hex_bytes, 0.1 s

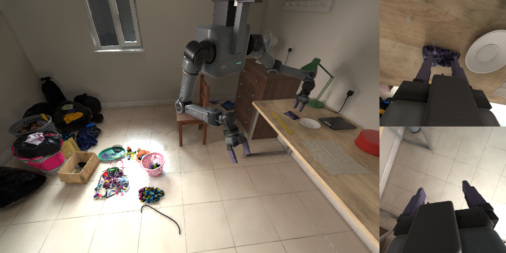R 270 644 596, 34 82 -46, -80 0 -59, 94. L 942 729 1231, -1 100 0, 21 0 -98, 50. Base. Camera 1607, 0 60 80, 100 0 0

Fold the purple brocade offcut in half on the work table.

8008008008008008000007E47E681080080080076B800800800
